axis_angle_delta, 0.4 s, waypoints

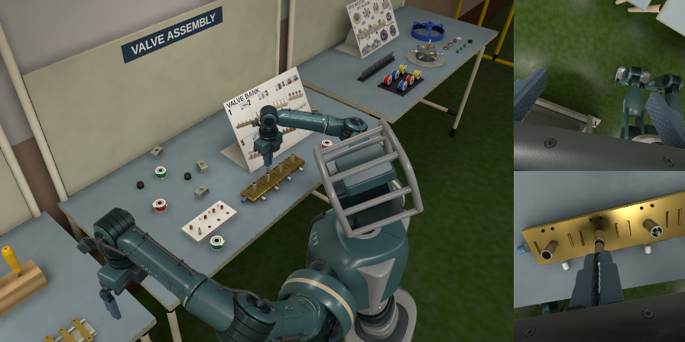R 482 -369 936, -1 0 -100, -23 -97 0, 5. L 395 427 1188, 0 0 -100, 0 -100 0, 110. Base. Camera -115 796 2039, 36 -66 -66, -88 -48 0

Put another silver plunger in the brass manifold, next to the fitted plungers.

right position: 0.1 0.0 -0.6; rotation: 0.01 0.03 1.00 2.0; gripper: 0.0
left position: 0.0 0.0 0.0
base: 0.0 0.0 0.0
